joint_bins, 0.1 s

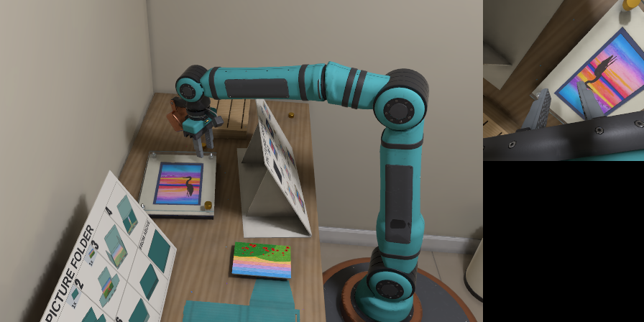R joints -29 6 97 -2 84 13, 612 303 119, -9 -9 -99, -29 95 -6, 42. Base. Camera -342 1015 1001, 58 -53 -61, -65 -76 4

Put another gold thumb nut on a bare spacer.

135 134 122 127 131 136 97 128 128 128
